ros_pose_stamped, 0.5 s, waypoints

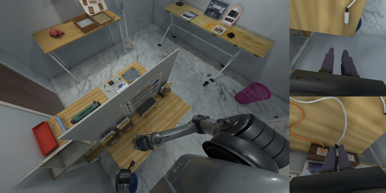R 261 5 144, 27 20 -94, -59 81 1, 11. L 153 227 101, 1 34 -94, -100 2 0, 22. Base. Camera 207 -40 978, 33 -28 -90, -65 -76 0
right_pose: {position: {x: 0.2611, y: 0.0046, z: 0.1441}, orientation: {x: -0.304, y: 0.937, z: 0.056, w: 0.163}}
right_gripper: {position: 0.0109}
left_pose: {position: {x: 0.1526, y: 0.2273, z: 0.1009}, orientation: {x: -0.690, y: 0.702, z: 0.121, w: 0.124}}
left_gripper: {position: 0.0219}
base: {forward: 0.0000, left: 0.0000, turn_left: 0.000}

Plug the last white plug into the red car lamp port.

right_pose: {position: {x: 0.2980, y: -0.0801, z: 0.1745}, orientation: {x: -0.022, y: 0.985, z: 0.006, w: 0.174}}
right_gripper: {position: 0.0000}
left_pose: {position: {x: 0.1452, y: 0.1658, z: 0.0552}, orientation: {x: -0.774, y: 0.610, z: 0.137, w: 0.105}}
base: {forward: 0.0000, left: -0.0002, turn_left: 0.000}
